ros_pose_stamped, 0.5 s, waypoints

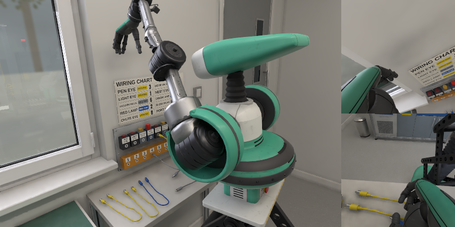R 298 -438 56, 1 -55 -84, -87 40 -28, 11, tips 18 28 107, 17 66 108, 6 44 74, -10 40 66, -21 39 59. L 515 -20 690, 3 0 -100, -100 0 -3, 96, tips 15 12 123, 21 -106 124, 4 -106 125, -13 -107 122, -28 -104 102. Base. Camera -227 649 666, 60 -75 -27, -79 -61 -5
right_pose: {position: {x: 0.2980, y: -0.4377, z: 0.0561}, orientation: {x: 0.485, y: -0.827, z: 0.249, w: 0.139}}
right_gripper: {position: 0.0113}
right_thumb: {thumb_x: 0.0178, thumb_y: 0.0283, thumb_z: 0.1067}
right_index: {index_x: 0.0174, index_y: 0.0656, index_z: 0.1076}
right_middle: {middle_x: 0.0061, middle_y: 0.0437, middle_z: 0.0744}
right_ring: {ring_x: -0.0099, ring_y: 0.0399, ring_z: 0.0660}
right_little: {little_x: -0.0211, little_y: 0.0388, little_z: 0.0593}
left_pose: {position: {x: 0.5145, y: -0.0199, z: 0.6903}, orientation: {x: -0.706, y: 0.708, z: -0.012, w: 0.011}}
left_gripper: {position: 0.0960}
left_thumb: {thumb_x: 0.0150, thumb_y: 0.0120, thumb_z: 0.1231}
left_index: {index_x: 0.0211, index_y: -0.1056, index_z: 0.1242}
left_middle: {middle_x: 0.0039, middle_y: -0.1062, middle_z: 0.1253}
left_ring: {ring_x: -0.0126, ring_y: -0.1069, ring_z: 0.1215}
left_little: {little_x: -0.0282, little_y: -0.1044, little_z: 0.1022}
base: {forward: 0.0000, left: 0.0000, turn_left: 0.000}

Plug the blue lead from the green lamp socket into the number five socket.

right_pose: {position: {x: 0.3177, y: -0.4367, z: 0.0278}, orientation: {x: 0.490, y: -0.830, z: 0.217, w: 0.159}}
right_gripper: {position: 0.0110}
right_thumb: {thumb_x: 0.0180, thumb_y: 0.0290, thumb_z: 0.1067}
right_index: {index_x: 0.0173, index_y: 0.0654, index_z: 0.1076}
right_middle: {middle_x: 0.0061, middle_y: 0.0439, middle_z: 0.0746}
right_ring: {ring_x: -0.0100, ring_y: 0.0402, ring_z: 0.0655}
right_little: {little_x: -0.0213, little_y: 0.0393, little_z: 0.0590}
left_pose: {position: {x: 0.5146, y: -0.0197, z: 0.6902}, orientation: {x: -0.706, y: 0.708, z: -0.012, w: 0.011}}
